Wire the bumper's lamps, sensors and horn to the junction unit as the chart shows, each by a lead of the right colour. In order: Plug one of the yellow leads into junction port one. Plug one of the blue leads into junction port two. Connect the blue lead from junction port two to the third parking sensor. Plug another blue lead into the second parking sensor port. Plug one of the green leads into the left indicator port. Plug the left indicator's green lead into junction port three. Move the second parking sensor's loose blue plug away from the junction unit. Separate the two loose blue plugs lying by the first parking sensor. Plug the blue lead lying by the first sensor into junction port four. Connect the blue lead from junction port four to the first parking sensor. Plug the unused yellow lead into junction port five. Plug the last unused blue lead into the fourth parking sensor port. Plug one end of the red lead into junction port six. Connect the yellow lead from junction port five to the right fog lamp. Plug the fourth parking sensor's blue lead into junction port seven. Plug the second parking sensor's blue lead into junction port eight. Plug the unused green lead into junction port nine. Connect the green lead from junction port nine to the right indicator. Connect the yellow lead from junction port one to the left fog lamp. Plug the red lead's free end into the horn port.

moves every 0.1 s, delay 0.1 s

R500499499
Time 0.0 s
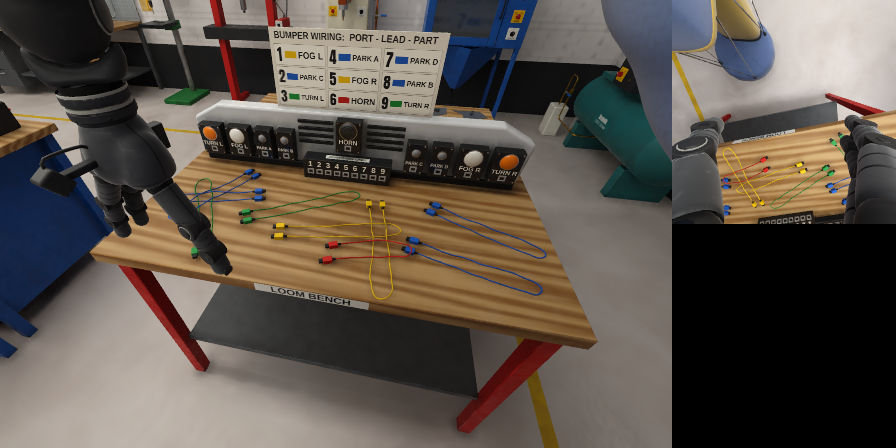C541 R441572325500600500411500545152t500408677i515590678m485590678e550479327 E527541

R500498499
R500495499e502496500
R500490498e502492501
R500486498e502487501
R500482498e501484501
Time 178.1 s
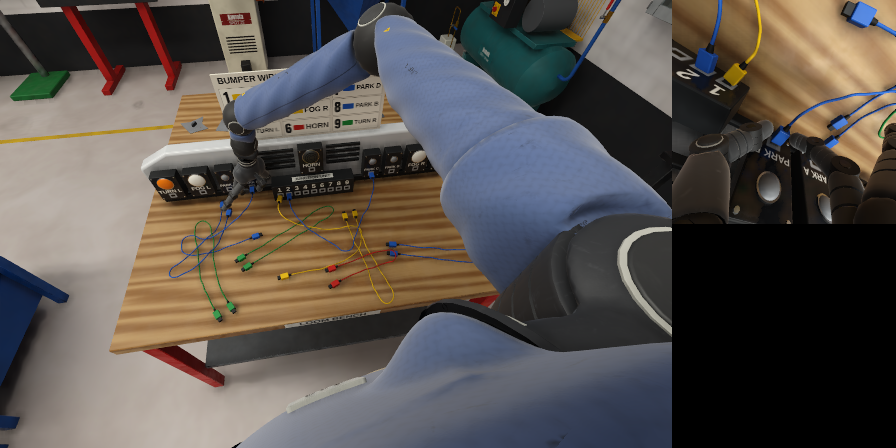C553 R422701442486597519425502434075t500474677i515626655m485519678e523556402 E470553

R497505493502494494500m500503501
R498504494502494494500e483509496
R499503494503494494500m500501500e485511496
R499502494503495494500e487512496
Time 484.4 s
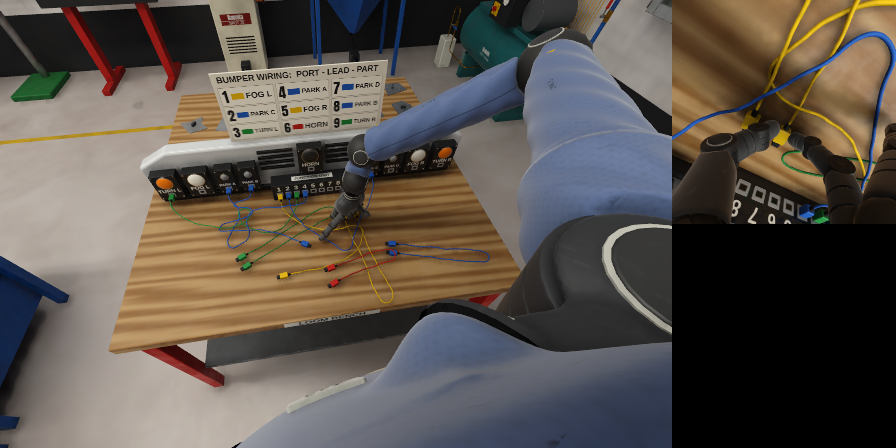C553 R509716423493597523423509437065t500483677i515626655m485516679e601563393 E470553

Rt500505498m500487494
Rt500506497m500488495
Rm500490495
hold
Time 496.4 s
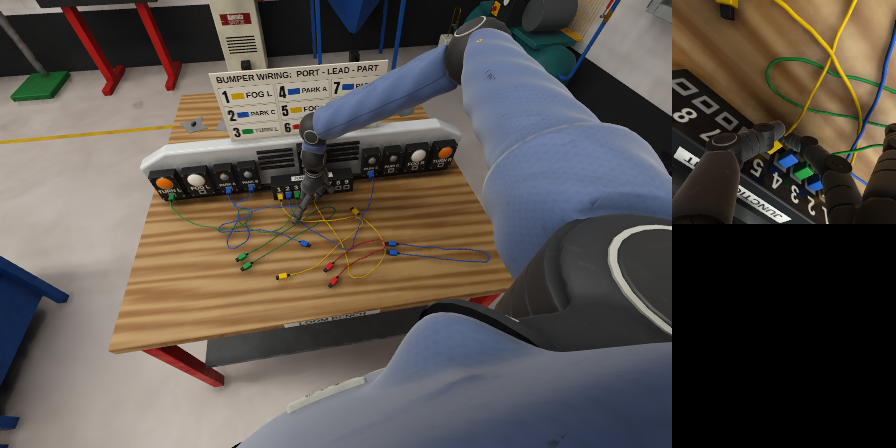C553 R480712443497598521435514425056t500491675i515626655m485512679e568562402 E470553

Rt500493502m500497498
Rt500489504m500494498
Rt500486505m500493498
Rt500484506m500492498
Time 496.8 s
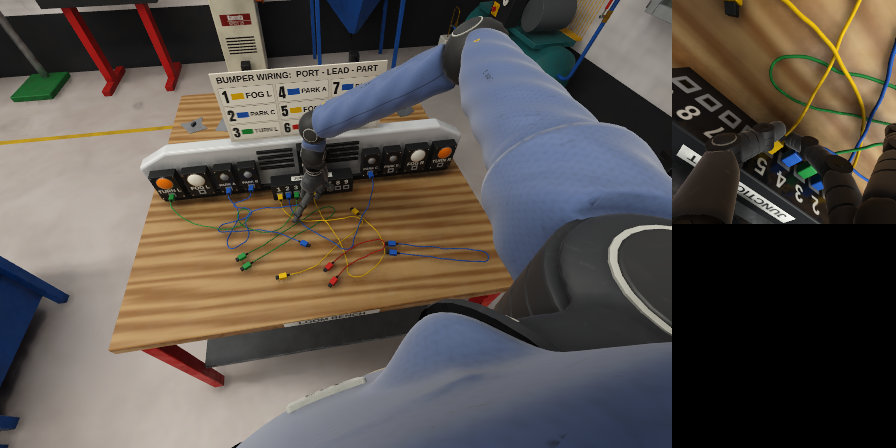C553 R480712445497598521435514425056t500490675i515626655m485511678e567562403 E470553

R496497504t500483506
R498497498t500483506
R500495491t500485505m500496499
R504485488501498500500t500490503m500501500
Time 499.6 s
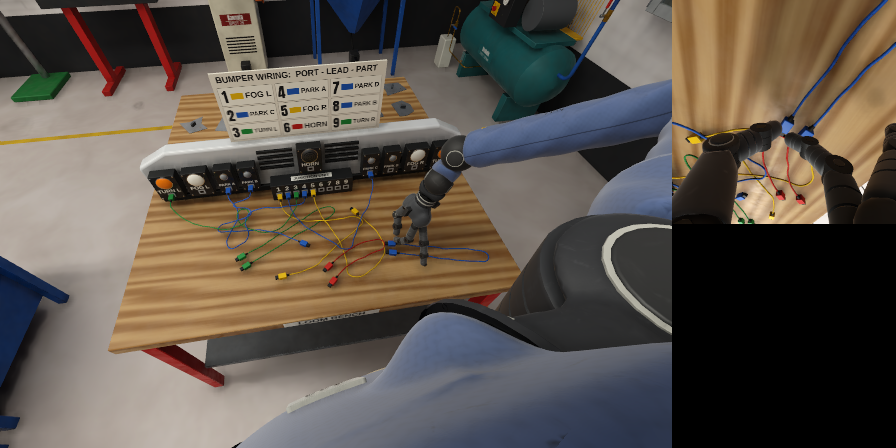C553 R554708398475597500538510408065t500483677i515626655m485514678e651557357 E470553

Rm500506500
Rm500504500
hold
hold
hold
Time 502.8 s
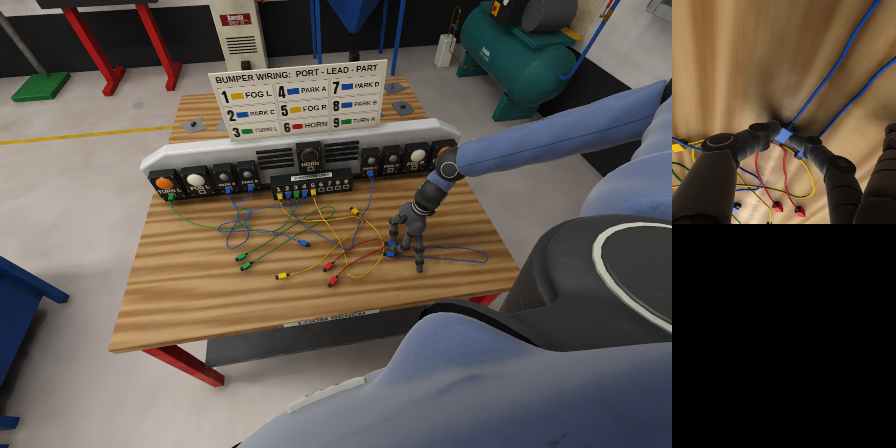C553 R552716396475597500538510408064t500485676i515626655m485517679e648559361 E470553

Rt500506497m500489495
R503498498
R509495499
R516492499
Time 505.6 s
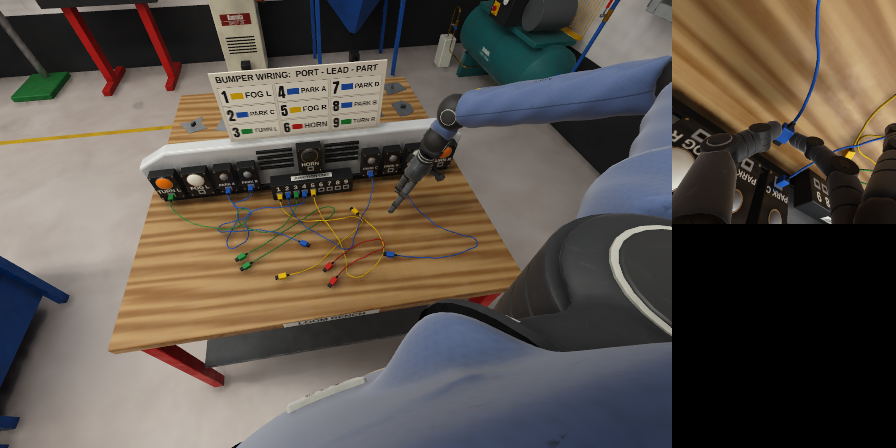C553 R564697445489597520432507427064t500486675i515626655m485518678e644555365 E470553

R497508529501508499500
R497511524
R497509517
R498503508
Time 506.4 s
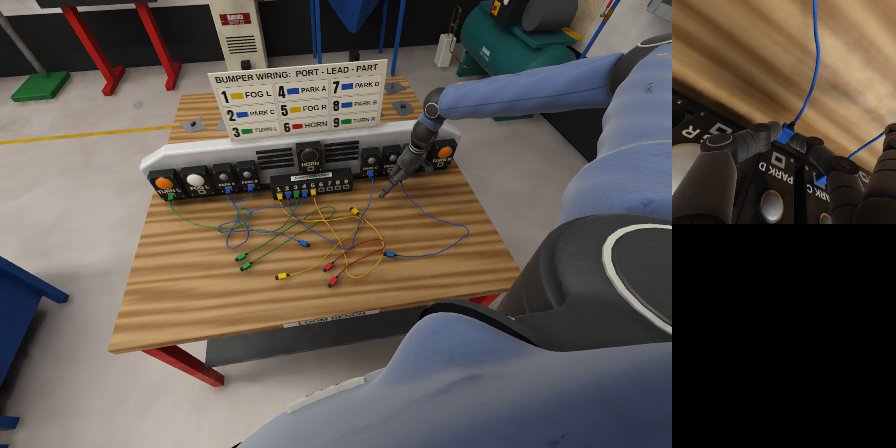C553 R563702460493597522422509438064t500486675i515626655m485518678e633558374 E470553

hold
R494499502
R488498505501500500500e488500509
R485498506502499500500
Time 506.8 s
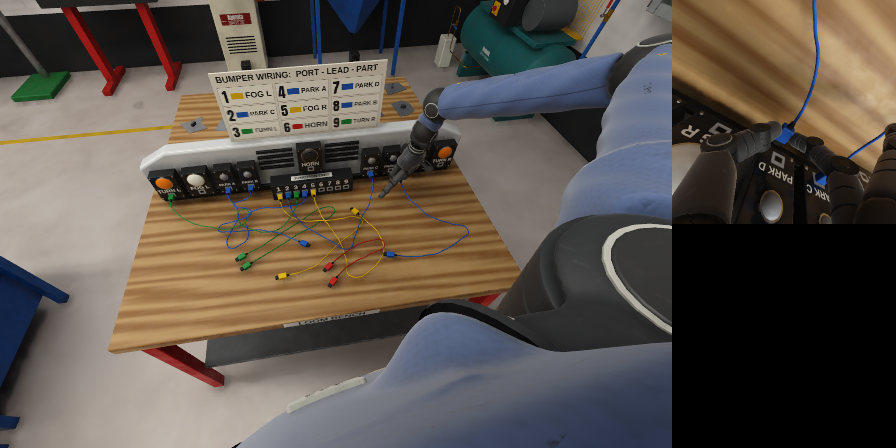C553 R563702461493597522422509438064t500486675i515626655m485518678e632558375 E470553

R487497506
R491497507
R495497507501500500500
R498498504
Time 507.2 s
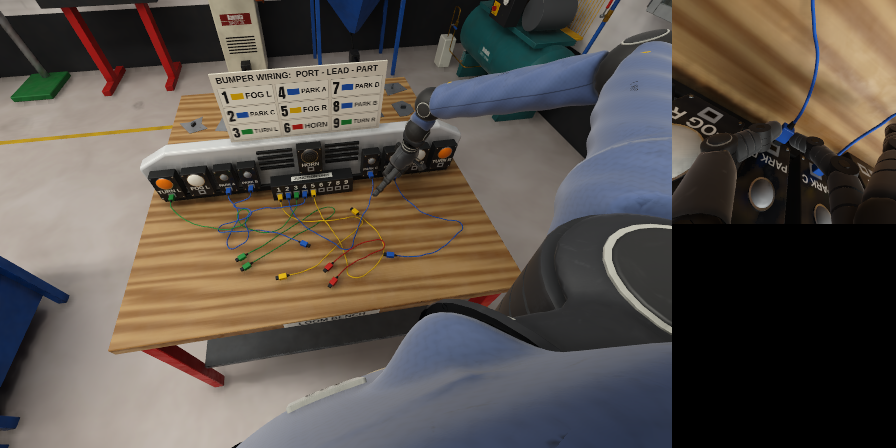C553 R558702464493597523423510437064t500486675i515626655m485518678e629559378 E470553

hold
hold
hold
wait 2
R499498505
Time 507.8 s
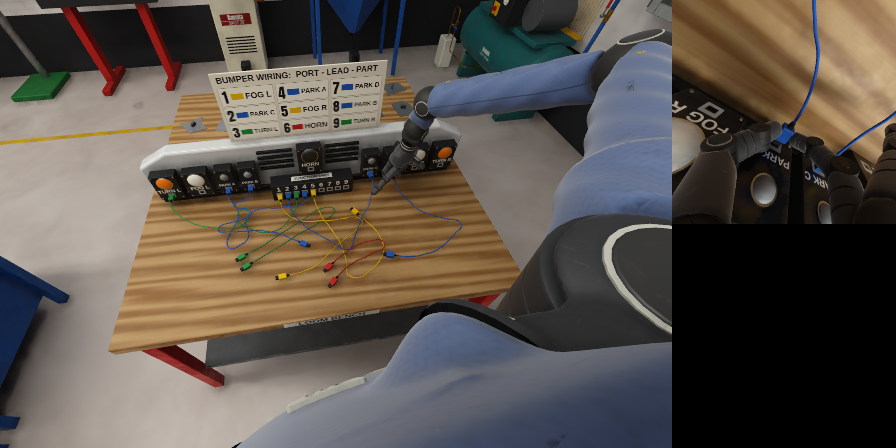C553 R557702466493597524423510437064t500486675i515626655m485518678e628559378 E470553

R498498510
R497498508
R498498503
Rt500495503m500493500
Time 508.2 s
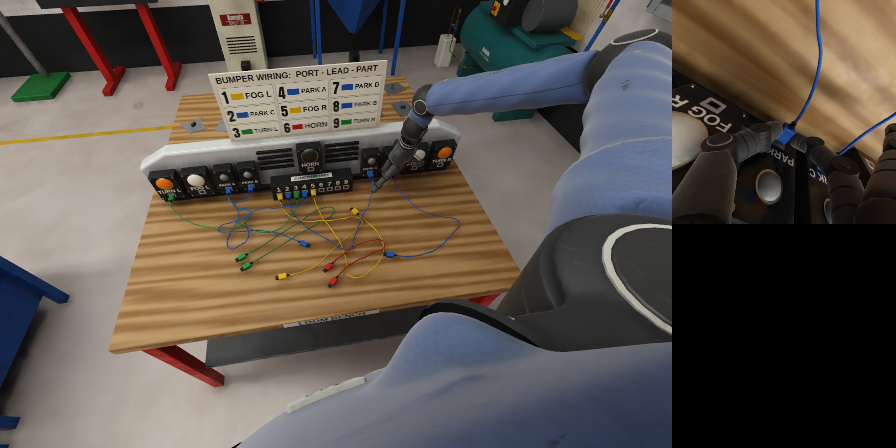C553 R557702468493597524423510437063t500487675i515626655m485519678e626559380 E470553

Rt500493504m500492501
Rt500485502
Rt500491497m500494498
Rt500493496m500499497
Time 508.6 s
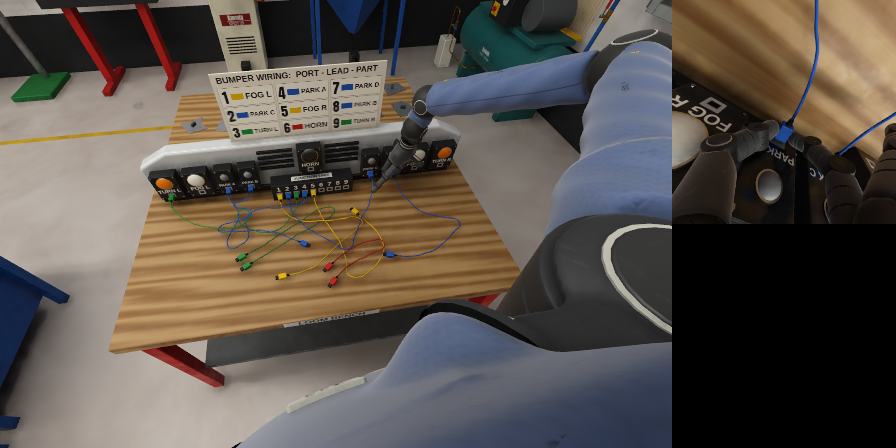C553 R556702468493597524422510438068t500481678i515626655m485516680e626559380 E470553

Rt500492496m500507498
Rt500492497
Rt500492498m500508499
Rt500495501m500502500
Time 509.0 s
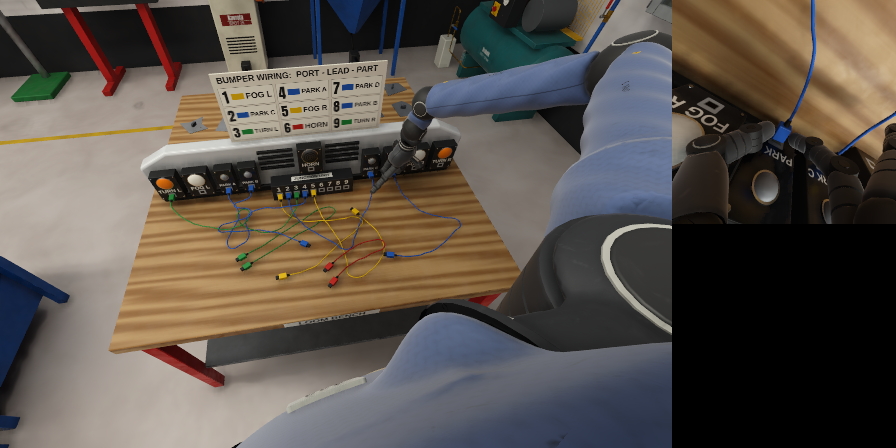C553 R556702468494597525422511438074t500476672i515626655m485519677e627559379 E470553

Rt500497504m500499501
Rt500502505
Rt500507504m500498501
Rt500507503
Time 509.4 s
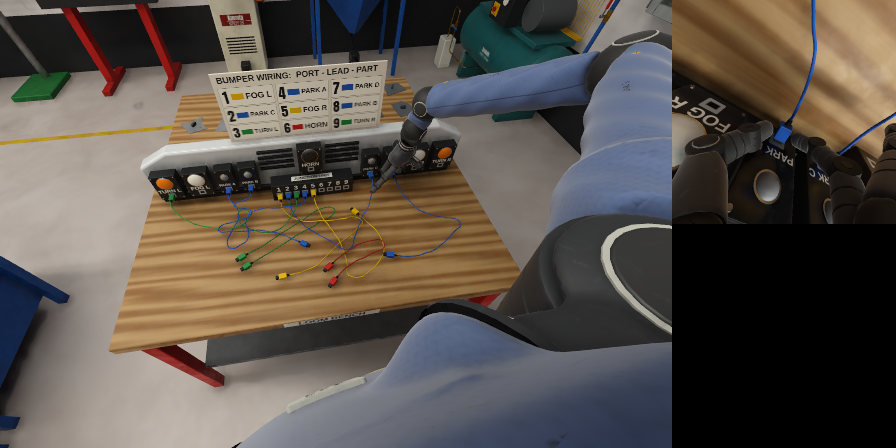C553 R557702468494596526422511439076t500475675i515626655m485520678e627559379 E470553

R498499501t500509501m500499500
Rt500505498
R498498499t500499496
R499495496t500492497
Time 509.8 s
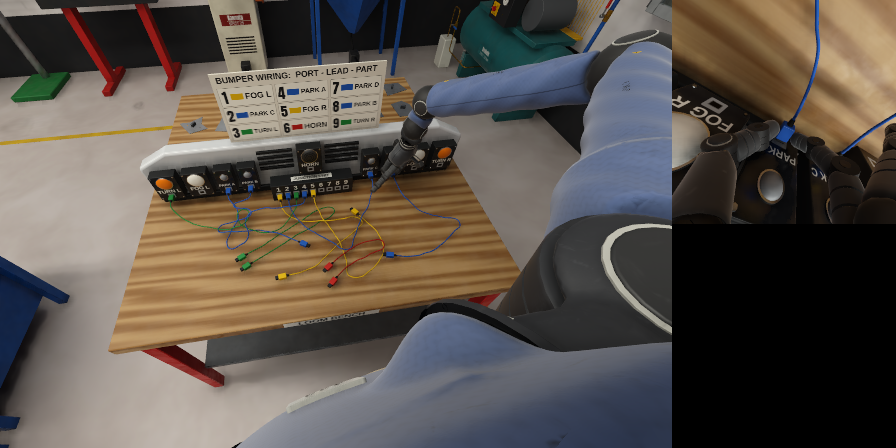C553 R557702469493597525422511438067t500483677i515626655m485520678e626559379 E470553

R500492492t500492497m500498499
R501495488499497499500t500492497m500499500
R501500485499495498500t500493499
R501504488499493497500t500497502m500501500
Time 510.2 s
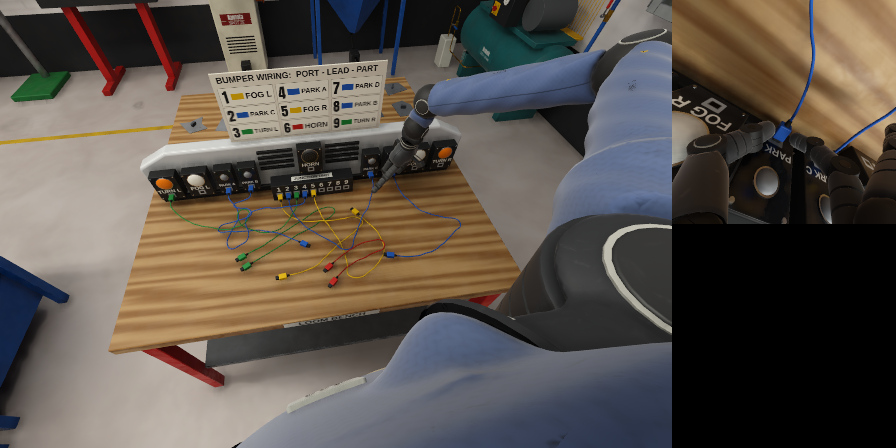C553 R557701466493597524423511437074t500476673i515626655m485519678e628559378 E470553

R500505491499492497500t500500504
R499506493500491496500m500502500
R499504494500492496500
R499501496500495498500
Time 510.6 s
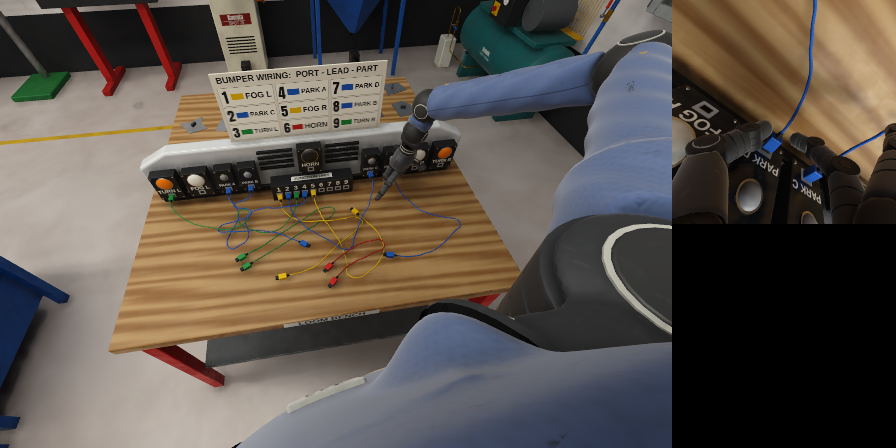C553 R557704462495597523432514428077t500474676i515626655m485519678e628559378 E470553

R500499497
hold
hold
Rt500509500m500491500
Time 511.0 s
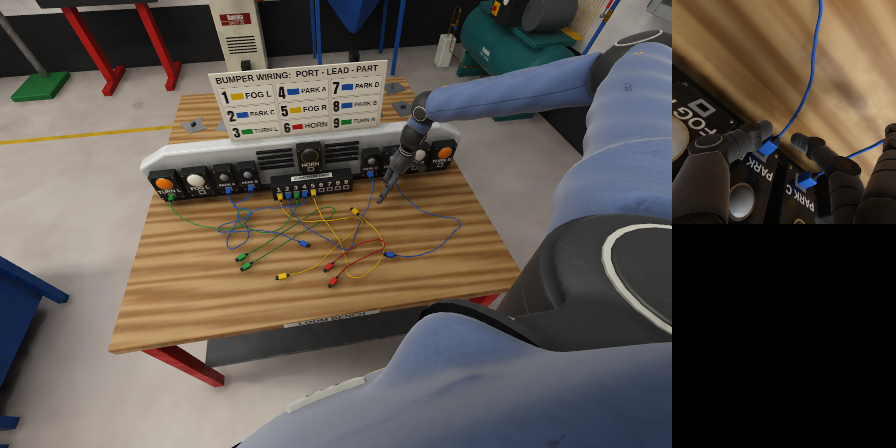C553 R557704461496597523435515425077t500474676i515626655m485520678e628559378 E470553

Rt500511501
Rt500511501m500491500
Rt500507500
Rm500498500
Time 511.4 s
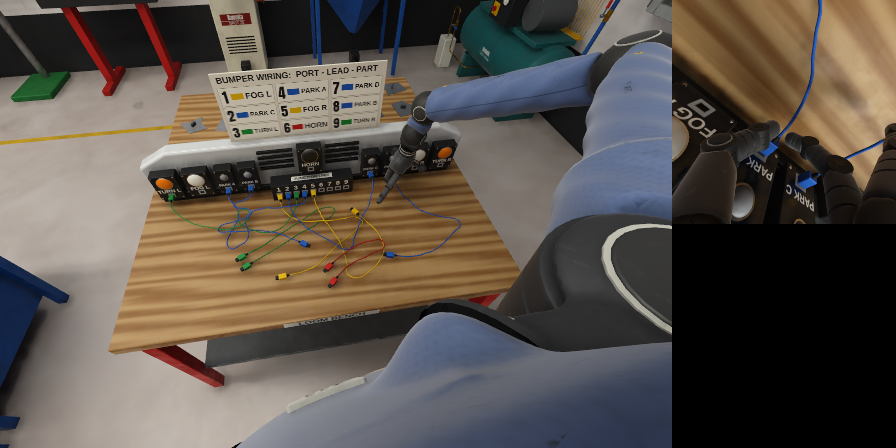C553 R557704461496597523435515425062t500485677i515626655m485512678e628559378 E470553

Rt500503499
hold
Rt500501500
hold
hold
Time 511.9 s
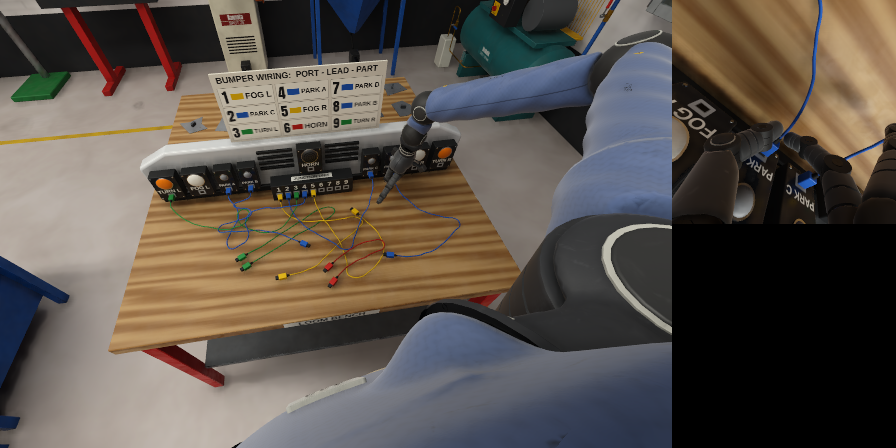C553 R557704461496597523435515425058t500488677i515626655m485511678e627559378 E470553

R499497501
R498496504e493499505
R497496510e489499508
R497497513
R496496511
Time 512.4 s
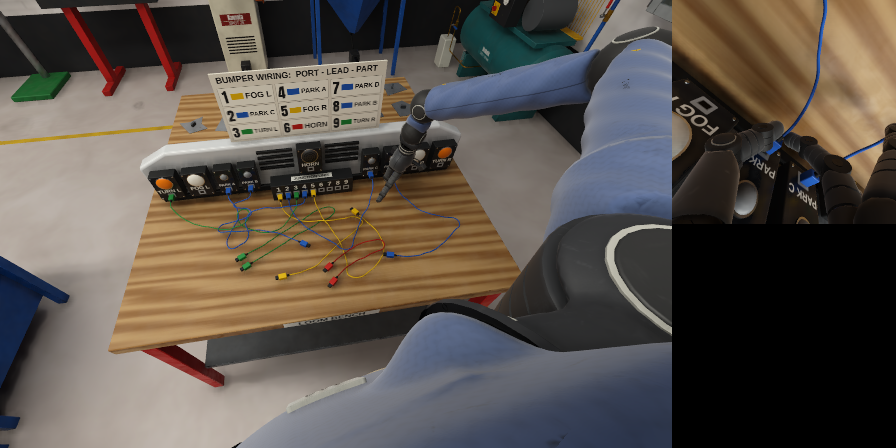C553 R557704463496597522435515425056t500490676i515626655m485511678e626558380 E470553

Rt500494502m500498499
R497497504501500500500t500490504m500496499
Rt500487505m500495498
R496497503t500484505m500493497
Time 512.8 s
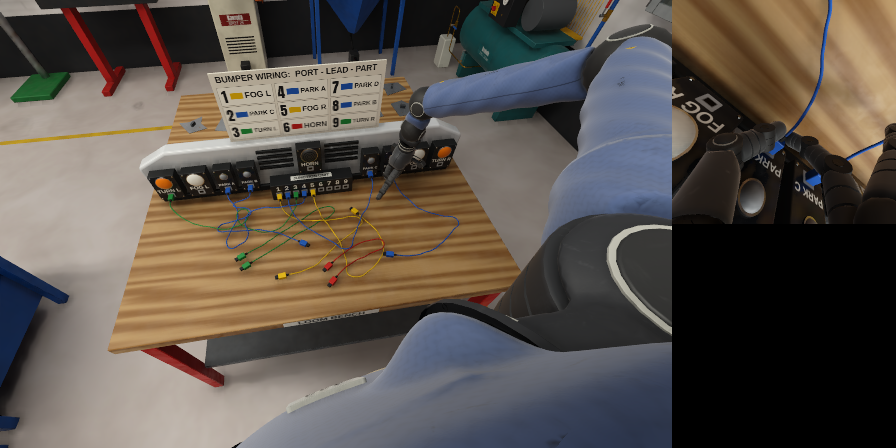C553 R557703465496597522435514425055t500491675i515626655m485512679e624558381 E470553

R498497496t500482506m500493497
R499495489t500481505m500493497
R499485486500498500500t500486504m500496499
R497475483500495500500t500504499m500500501
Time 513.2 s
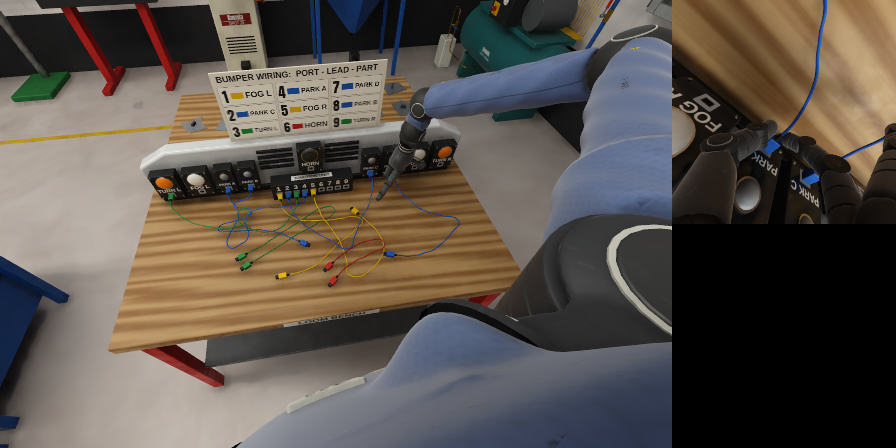C553 R557703463496597523435515426068t500476680i515626655m485507676e626558380 E470553

R488480476500488501500t500512497m500504502
R479493467500481501500t500514496m500505502
R474502463500476500500e504499497
R472504462499475500500t500505498e500499500
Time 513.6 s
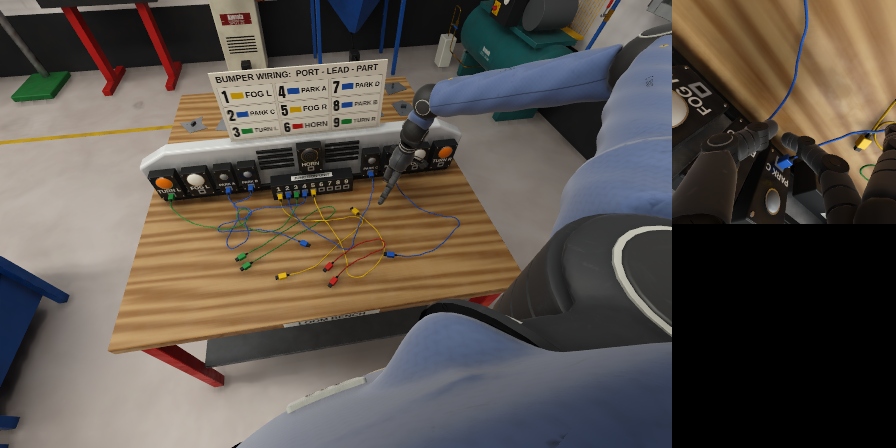C553 R552696454492597522448515416062t500483678i515626655m485508678e632555375 E470553

R470504463499474501500e500501500
R471505461499474501500e500503500
R472504462499474502500e497502502
R472503462499474502500e494502504
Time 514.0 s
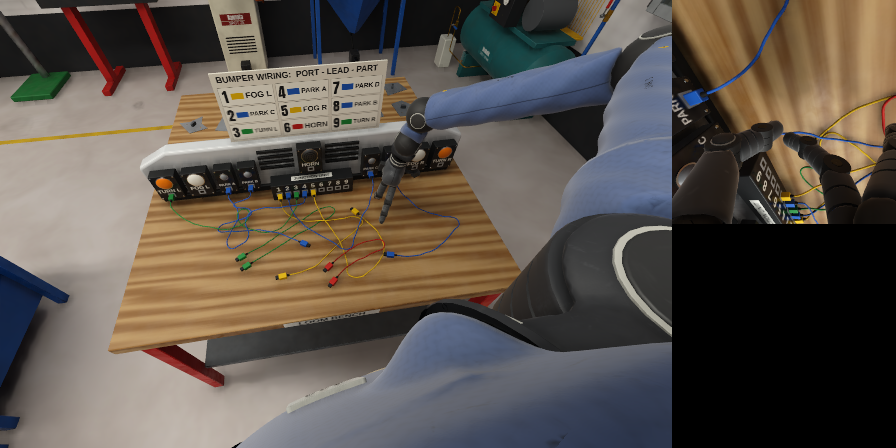C553 R540699438484597517483514402058t500488677i515626655m485510678e633555375 E470553

R472503462499475501500e492501506
R472504462499475501500
R471504462499474501500
R471504462498474500500
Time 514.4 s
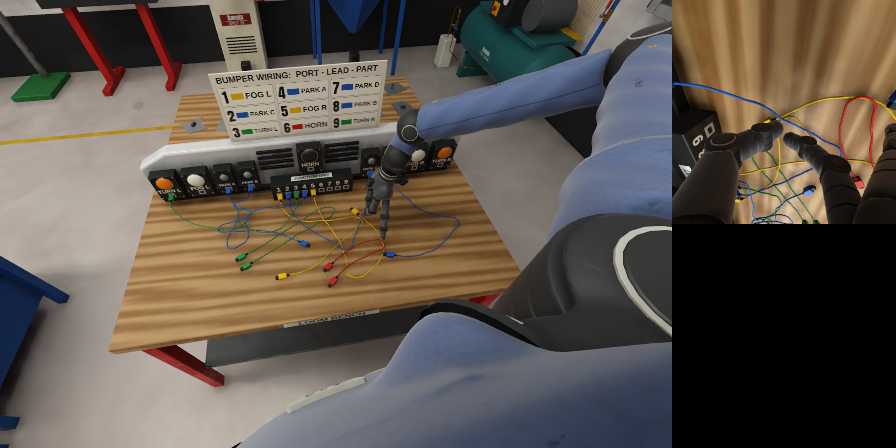C553 R528702422478597509520513403058t500488676i515626655m485510678e630556377 E470553

R471504462498474500500
R471504461499475500500e479501514
R471504461499475501500
R470503462499474500500
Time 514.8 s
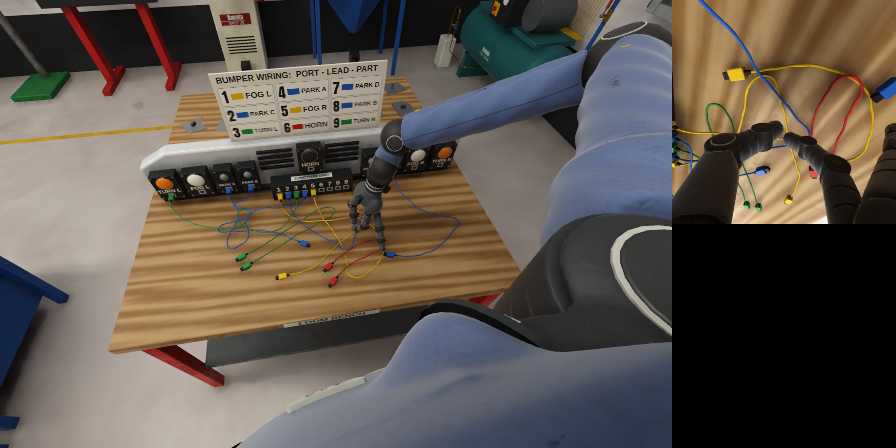C553 R516704405477597498555511417058t500488676i515626655m485510678e622557382 E470553

R472504462498474500500
R471504463498475500500e468503517
R472504464499476500500e465503517
R473503466499477500500
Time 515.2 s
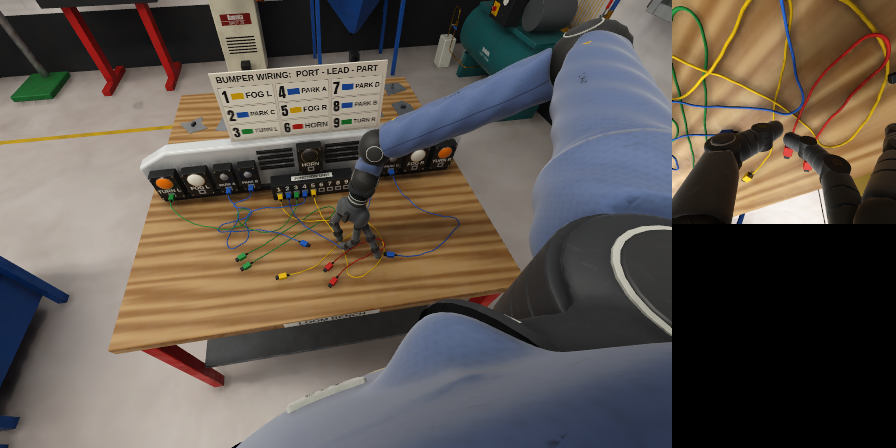C553 R504706389479597488582510444058t500488676i515626655m485510678e610558390 E470553

R479502472499482499500e476509510
R486501480499487499500e485513505
R493500489500493500500e495510501
Re501506499
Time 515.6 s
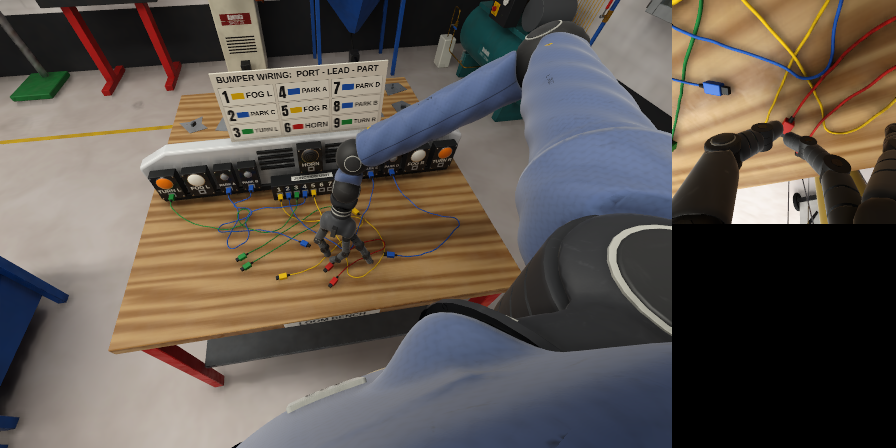C553 R496708378484597482594509469058t500488676i515626655m485510678e599561394 E470553

R499498499
hold
hold
hold
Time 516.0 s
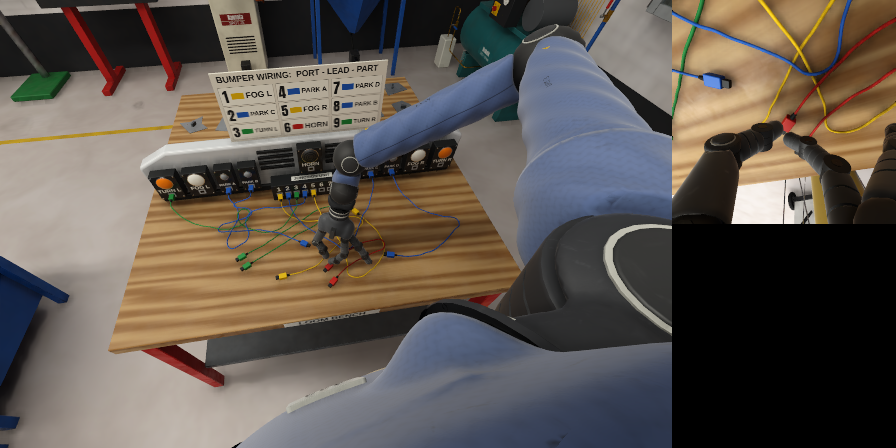C553 R495708377484597482595510470058t500488676i515626655m485510678e598563394 E470553

Rt500488500m500508499
hold
Rm500509500
Rm500508501
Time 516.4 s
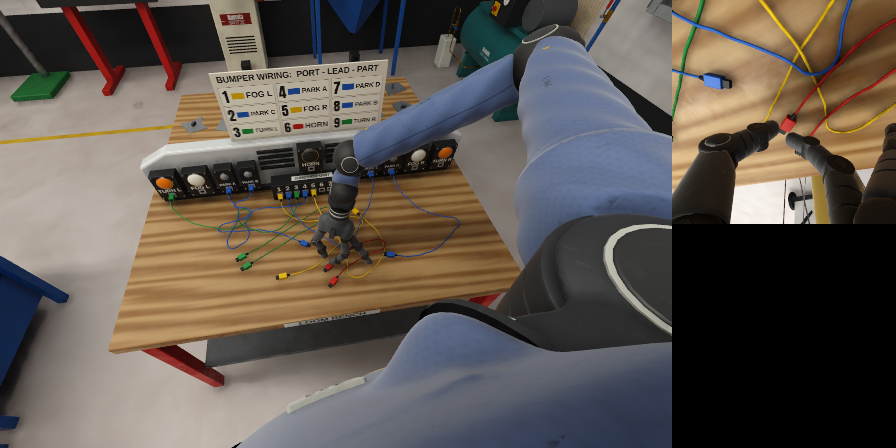C553 R495708377485597482595510470068t500480677i515626655m485515677e598563394 E470553

hold
hold
hold
hold
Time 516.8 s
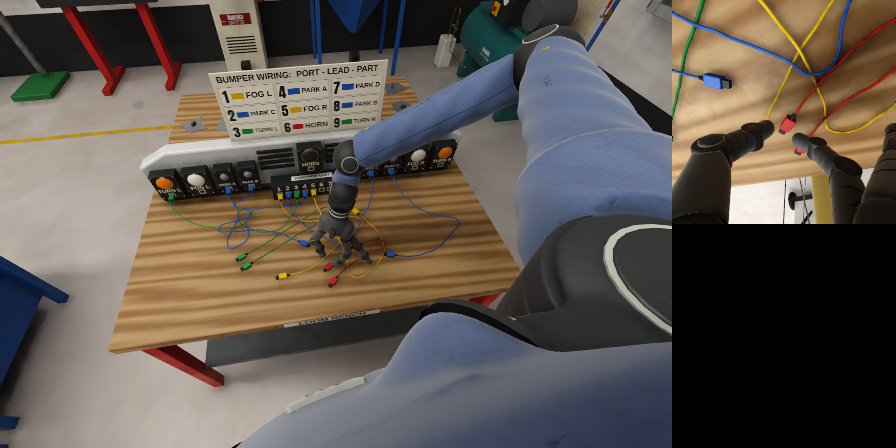C553 R495708377485597482595510470076t500476676i515626655m485522678e598563394 E470553

hold
R503504497500501500500
R506511495
R506514495500501500500
R503513497
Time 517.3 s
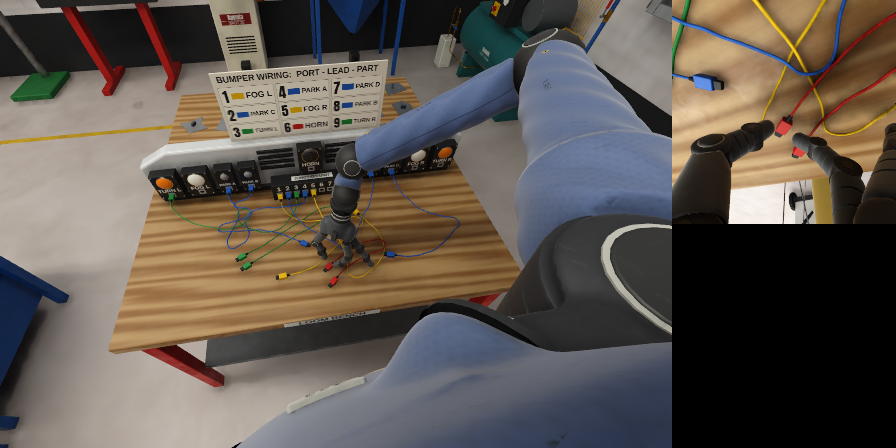C553 R496711376484597481595509469076t500476676i515626655m485522678e599564394 E470553

R500510499
R499507499
hold
hold
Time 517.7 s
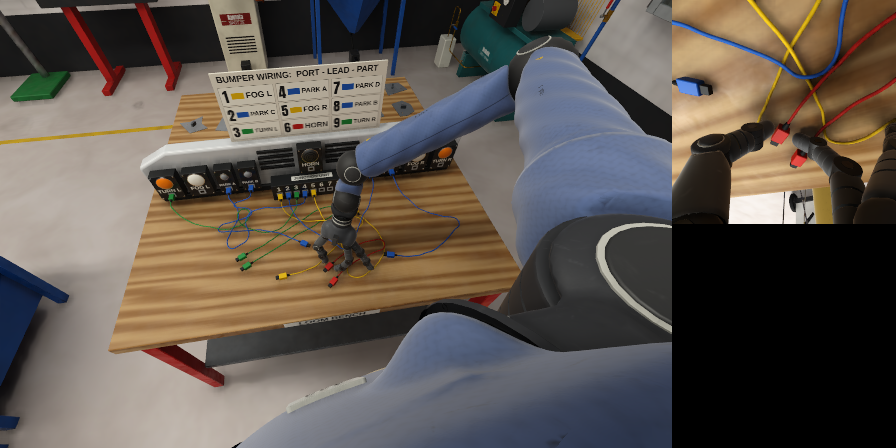C553 R497716376484597481595509469076t500476676i515626655m485522678e598567394 E470553

R500499499
hold
hold
hold
Rt500508500m500491500
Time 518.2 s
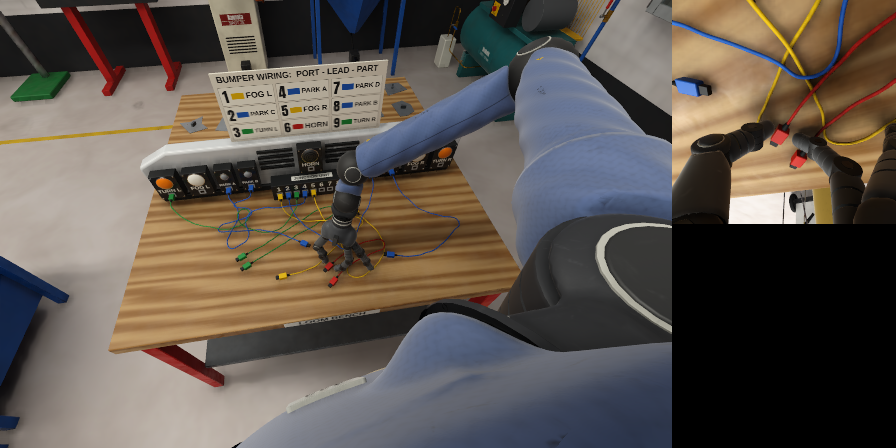C553 R497716376484597481595509469076t500476676i515626655m485522678e598567394 E470553

Rm500492501
hold
Rt500503500m500492500
Rt500505499m500491498
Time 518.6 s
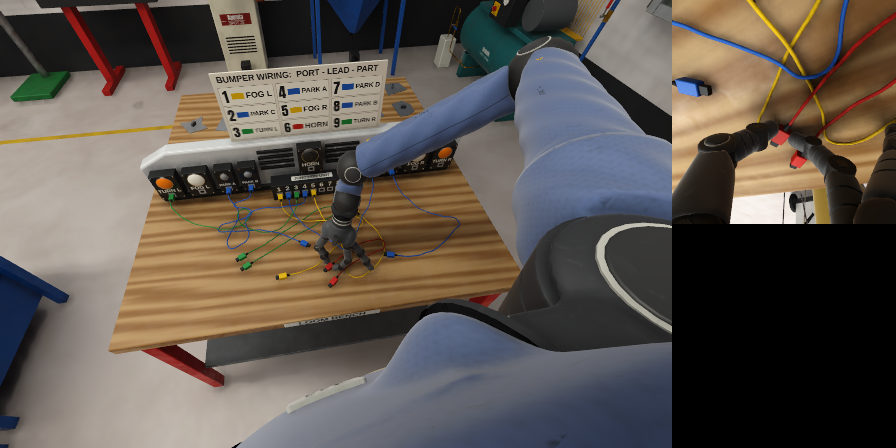C553 R497716376484597481595509469067t500482677i515626655m485517679e598567394 E470553

Rt500507499m500490497
Rt500509498m500490495
Rt500511497m500492496
Rt500511496m500494496
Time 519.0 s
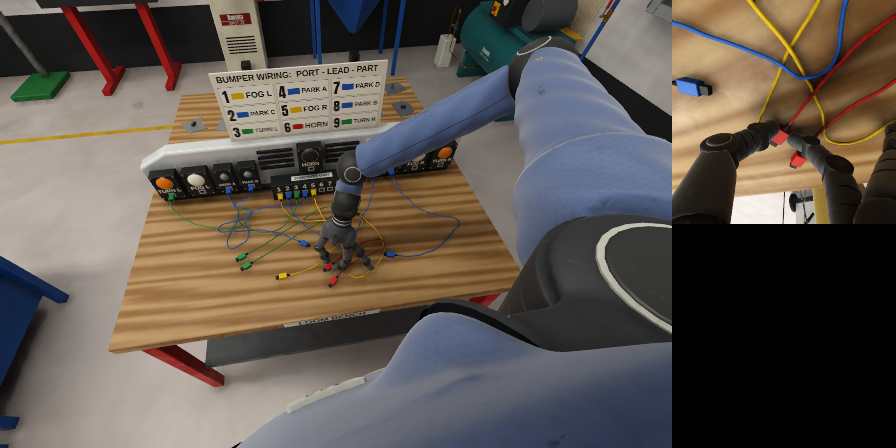C553 R497715376484597481595509469065t500483678i515626655m485515680e598567394 E470553

Rt500511495m500494496
Rt500510494
R500499498t500508495m500489495
hold
